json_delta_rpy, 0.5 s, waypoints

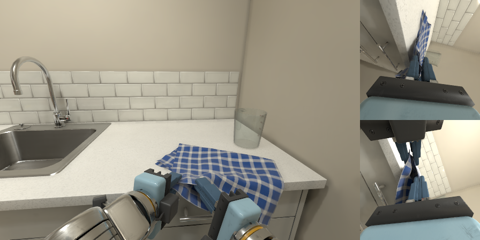R 55 382 958, -34 94 5, 20 2 98, 2. L -8 403 956, 46 84 -27, 13 24 96, 13. Camera -22 94 1201, 9 95 -29, 100 -9 0

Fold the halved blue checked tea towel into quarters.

{"right": {"position": {"x": 0.0, "y": 0.0, "z": 4.0}, "rotation": {"roll": 0.1, "pitch": -3.1, "yaw": -0.1}, "grip": 0.00}, "left": {"position": {"x": 2.2, "y": 1.8, "z": 6.0}, "rotation": {"roll": 0.0, "pitch": 0.1, "yaw": 0.5}, "grip": 0.24}}
